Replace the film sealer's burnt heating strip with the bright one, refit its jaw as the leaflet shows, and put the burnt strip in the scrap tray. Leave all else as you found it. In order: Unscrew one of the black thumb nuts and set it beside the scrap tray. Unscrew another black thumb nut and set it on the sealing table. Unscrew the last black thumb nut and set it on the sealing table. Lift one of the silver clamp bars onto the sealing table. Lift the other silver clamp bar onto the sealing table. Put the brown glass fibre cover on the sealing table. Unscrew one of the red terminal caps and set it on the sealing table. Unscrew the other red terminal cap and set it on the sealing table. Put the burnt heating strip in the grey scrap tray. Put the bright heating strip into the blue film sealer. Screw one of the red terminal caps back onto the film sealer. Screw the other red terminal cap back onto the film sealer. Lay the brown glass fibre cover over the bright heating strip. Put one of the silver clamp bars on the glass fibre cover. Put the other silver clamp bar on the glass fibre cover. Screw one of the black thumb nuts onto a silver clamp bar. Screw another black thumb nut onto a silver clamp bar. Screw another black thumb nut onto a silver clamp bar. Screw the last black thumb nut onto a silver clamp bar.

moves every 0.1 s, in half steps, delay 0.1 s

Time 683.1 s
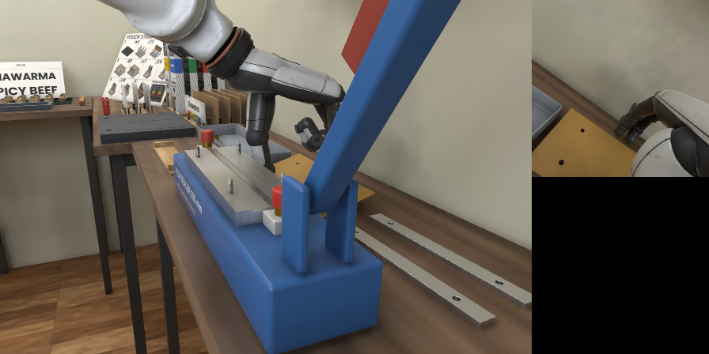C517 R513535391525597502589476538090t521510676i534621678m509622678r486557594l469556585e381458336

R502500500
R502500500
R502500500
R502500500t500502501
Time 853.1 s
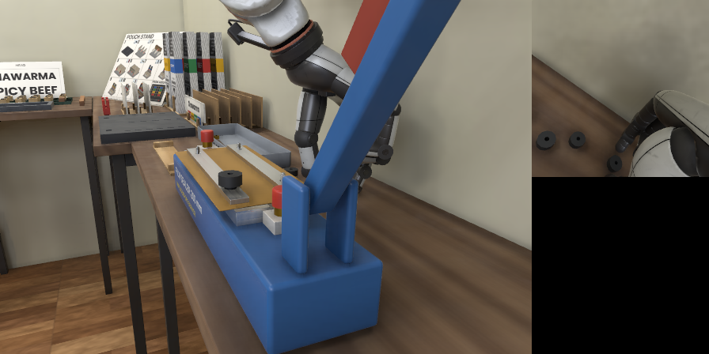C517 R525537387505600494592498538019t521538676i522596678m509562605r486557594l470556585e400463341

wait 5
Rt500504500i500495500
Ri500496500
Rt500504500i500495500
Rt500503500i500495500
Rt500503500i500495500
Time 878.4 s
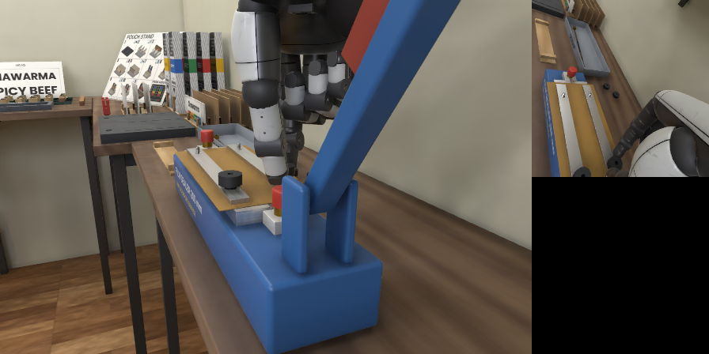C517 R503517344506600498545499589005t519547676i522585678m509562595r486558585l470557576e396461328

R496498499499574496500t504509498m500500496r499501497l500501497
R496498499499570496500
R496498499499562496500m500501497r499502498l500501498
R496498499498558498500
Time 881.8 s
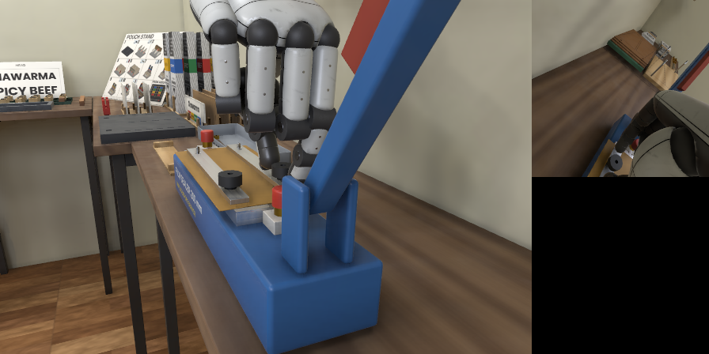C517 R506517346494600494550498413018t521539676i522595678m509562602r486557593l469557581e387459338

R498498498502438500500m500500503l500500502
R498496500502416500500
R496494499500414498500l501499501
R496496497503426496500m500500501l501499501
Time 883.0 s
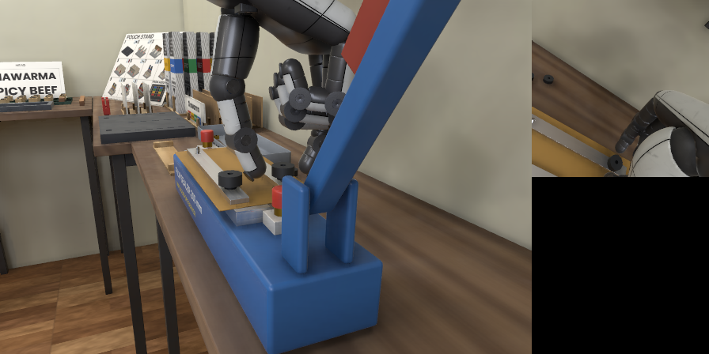C517 R503517345504600492593499536017t522539676i522595678m509561605r486557593l470556584e372458332

R500498500504440501500
R498498500502436500500
R498500498502430502500
R498500498502426502500
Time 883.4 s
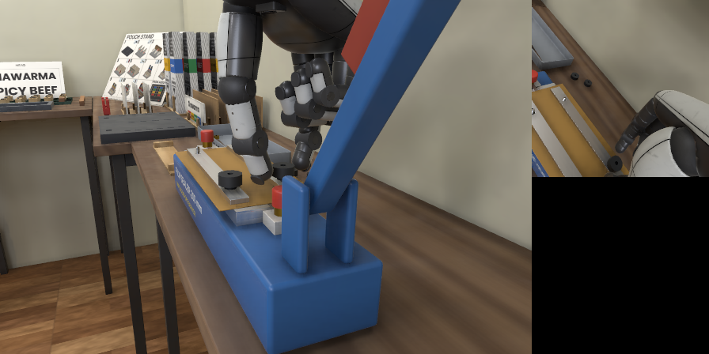C517 R503517344508600495567498574017t522539676i522595678m509561605r486557593l470556584e382458331

R500500498502420502500
R500500498502424502500
R500500500501436504500
R500500502501454504500
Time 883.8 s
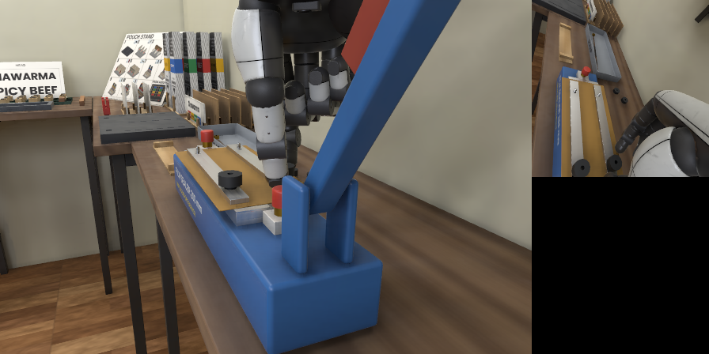C517 R503517343510600500517498599017t522539676i522595678m509561605r486557593l470556584e399462328

R500500502501478504500
hold
hold
hold
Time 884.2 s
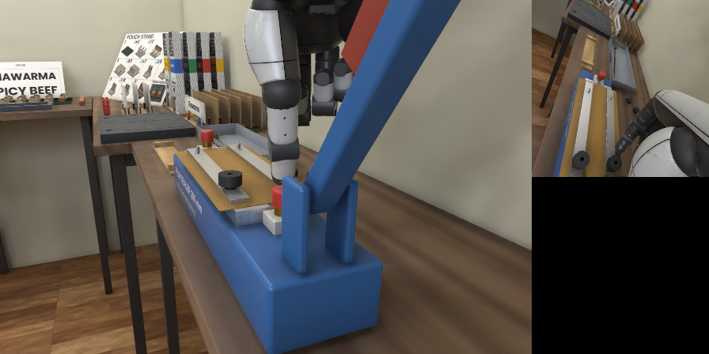C517 R504517343508600502502498600017t522539676i522595678m509561605r486557593l470556584e407465327

Rt500503500i500496500
Rt500504500
Ri500495500
Rt500503500i500495500
Rt500503500i500495500
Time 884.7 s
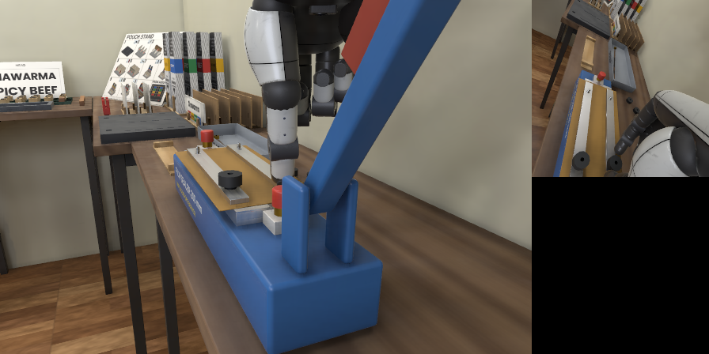C517 R504517343507600502502498600012t522543676i522591678m509561605r486557593l470556584e408466327

Ri500495500
Rt499500500i500495500
Rt500501500i501497499
Rt500506499i501494498m500500497r500500498l500500498
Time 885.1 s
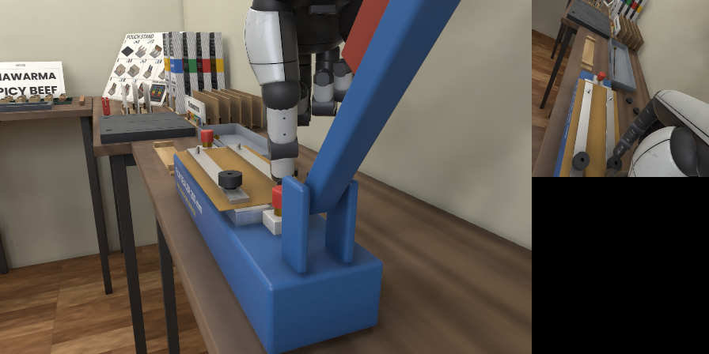C517 R504517343507600502502498600008t521544677i522586679m509562605r486557593l470556584e408466327

Rt501510498i502491497m500499495r500500496l501500496
R498498498500506500500m500500495r500500496l501501496
R498498498500526500500t500510497i501490497m500500495r500500496l501501496
R496498499500548500500m500500495r500500496l501501497
R496498499500566498500t501509498m500500496r499501496l500501497
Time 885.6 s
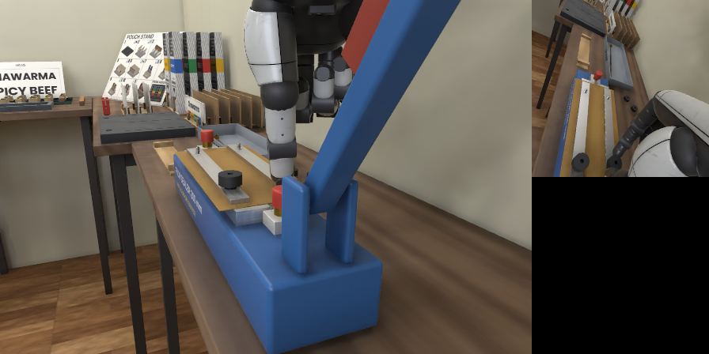C517 R504517343507600501511498599006t521546676i523585678m509562600r486557589l470557579e405465327

R498498500498578498500m500500496r499501496l500501497
R498498500499580496500t504508498m500500496r500501496l500501497
R496498499499574496500m500500496r500501496l500501497
R496498499499570496500t504509498m500501496l500501497
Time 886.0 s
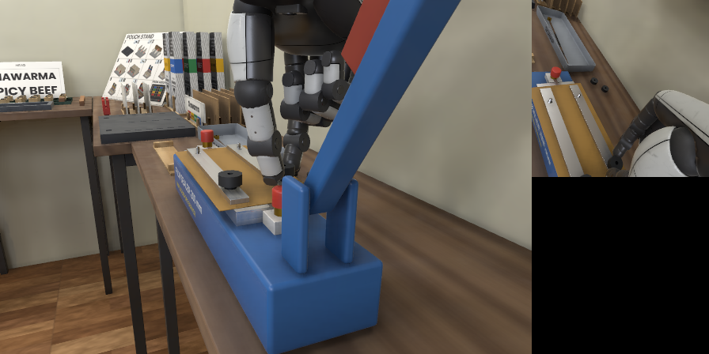C517 R503517344505600497560499580005t520547676i522585678m509562594r486558583l470558575e388459330

R496498499499564496500r499502498
R496498497499560496500m500502498l500501499
R498498500498558498500
R498498500498558498500t503507498r500502499
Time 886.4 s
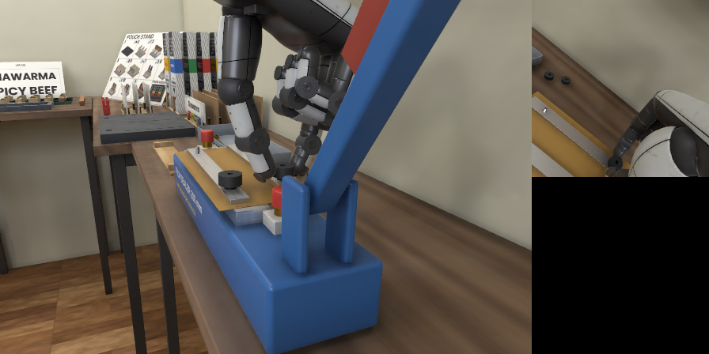C517 R503517345504600495590499543006t521548676i522586678m510563590r486560580l469559572e375458332

R498500500498556500500
R498500502496556499500
R498498502496554499500
R496498501498558500500
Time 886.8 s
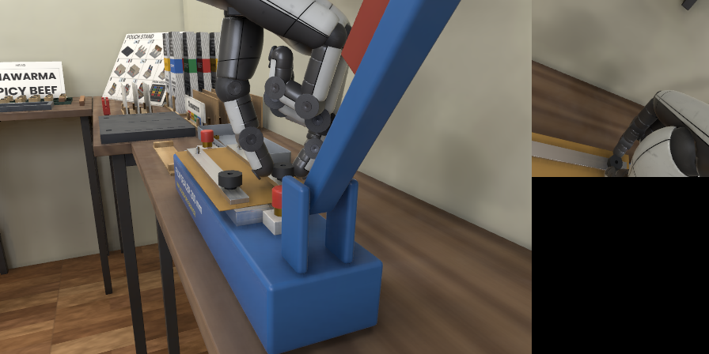C517 R504517345501600494600499501006t522547676i522586678m510564589r486561580l469560572e370458332

R498500500498562500500
R498498500498562500500
R498498500498574502500
R498500500498588502500
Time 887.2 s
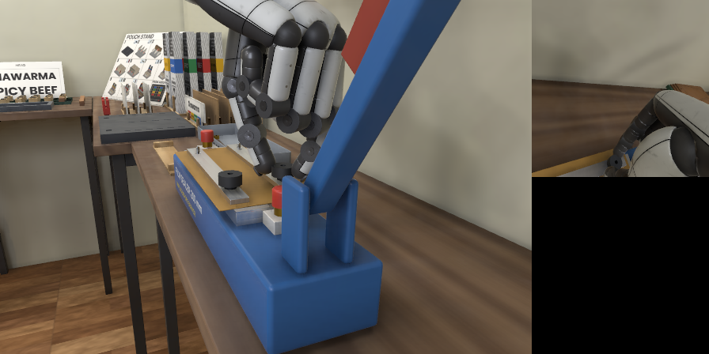C517 R505517346499600494591498458006t522548676i522586678m510564589r486561580l469560572e371458332

R500500500498582502500
R500498502497562504500
R498498502497536504500
hold
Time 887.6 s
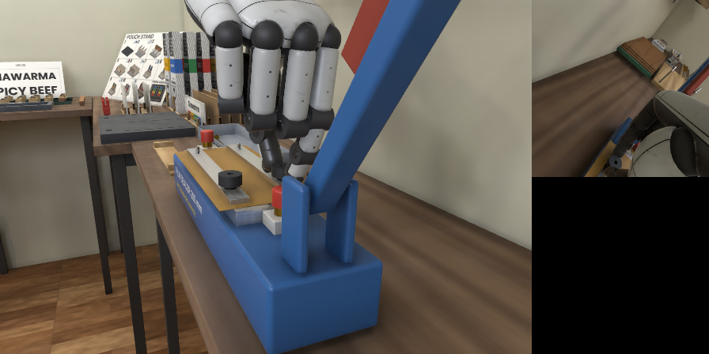C517 R506517346496600495553498415006t523547676i522585678m510564589r486561580l469560572e385459337

R498498500
hold
Rt500507498i501491497
Rt500503499i500496499
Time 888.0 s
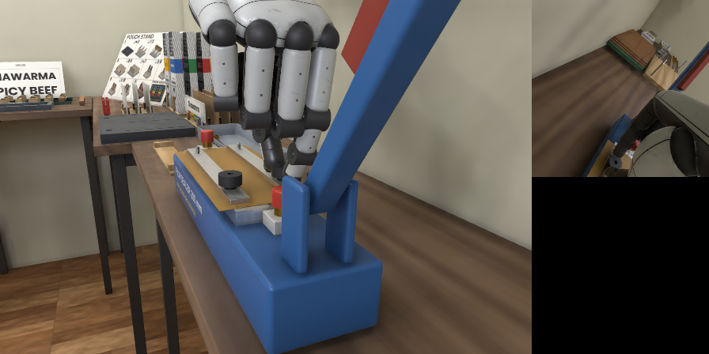C517 R506517346495600495548498413006t523547676i522585678m510564589r486561580l469560572e387459338

Rt500499500i500501500
Rt500499500i500501500
Rt500498500i500502500
Rt500498500i500502500
Rt500496500i499505500m500500501r500500501l500500501
Rt500495500i499506500m500501505r500500504l500500504
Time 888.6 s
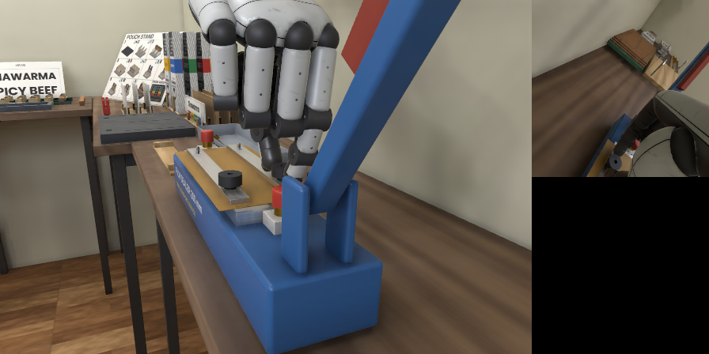C517 R506517346494600495549498413011t522544676i522589678m510564589r486561580l469560572e387459338

Rm499498509r500499506l501497507
Rm500495508r500497509l501496508
Rt499499501m499498508r500498505
Rm500500507r500500503l500500502
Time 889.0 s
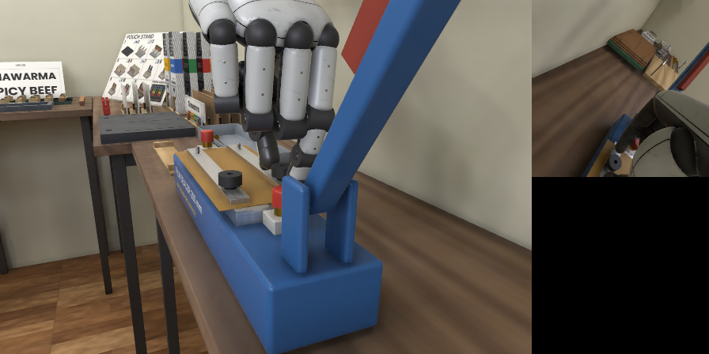C517 R506517346494600495549498413017t522540676i521595678m509560599r486559588l469556581e387459338

Rm500502505r500500503l501500503
R500500500500484500500m500501503
R500500500500462500500
R498498498500436500500r500499502
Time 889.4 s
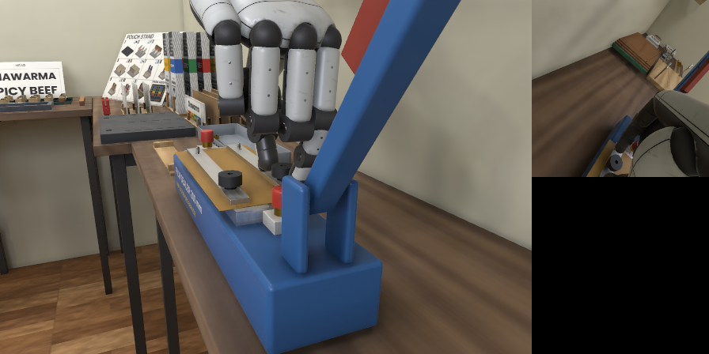C517 R506517346494600494552498415018t521539677i521595678m509562605r486558592l470556584e386459337

R496498497502414498500
R496496499502414498500
R496496499503428496500
R498496500503436496500
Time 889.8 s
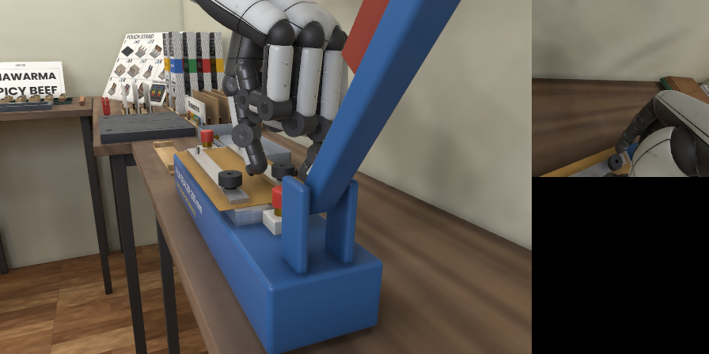C517 R505517346497600492592499461018t521539677i521595678m509562605r486557594l470556584e374458333

R498496498503440496500
R498496498503444496500
R498498498502446498500
R498496498502444498500
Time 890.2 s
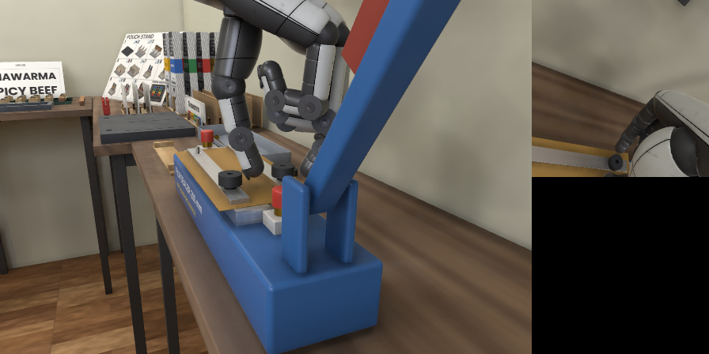C517 R504517346501600492600499505018t521539677i521595678m509562605r486557594l470556584e369458332

R500498498502444498500
R500498498502444498500
R500500500502444500500
R500498500502442500500
